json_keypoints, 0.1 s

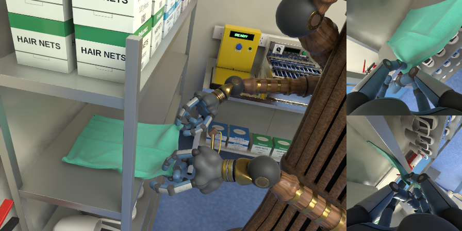R 288 -444 990, 91 -2 -41, 2 100 0, 0, tips 0 34 122, 12 -1 179, 0 54 179, -5 0 174. L 468 -267 994, 50 -77 -39, -84 -54 1, 18, tips 0 -34 122, 2 0 172, 0 -72 179, -14 0 181. Camera 857 203 1571, -54 -65 -54, -81 57 12
{"right": {"points": [179.0, -441.6, 1038.6, 288.3, -454.4, 989.6, 288.7, -434.0, 989.6], "thumb": [0.0, 34.4, 121.6], "index": [12.4, -0.7, 178.6], "middle": [0.0, 54.4, 179.0], "ring": [-4.9, 0.2, 173.5]}, "left": {"points": [407.7, -173.6, 1040.5, 451.5, -276.9, 993.9, 483.6, -256.1, 993.7], "thumb": [0.0, -34.4, 122.0], "index": [2.2, 0.1, 171.7], "middle": [0.0, -72.2, 179.3], "ring": [-14.0, -0.1, 181.0]}}

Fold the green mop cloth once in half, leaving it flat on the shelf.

{"right": {"points": [179.1, -441.5, 1039.7, 288.4, -454.6, 990.8, 288.9, -433.5, 990.8], "thumb": [0.0, 34.3, 121.7], "index": [-3.1, -0.4, 169.2], "middle": [0.0, 54.7, 179.1], "ring": [0.6, -0.4, 170.8]}, "left": {"points": [407.9, -173.5, 1041.2, 451.7, -276.8, 994.6, 483.8, -256.0, 994.4], "thumb": [0.0, -34.8, 122.5], "index": [-2.7, 0.0, 168.4], "middle": [0.0, -72.2, 179.2], "ring": [-9.4, -0.1, 178.9]}}
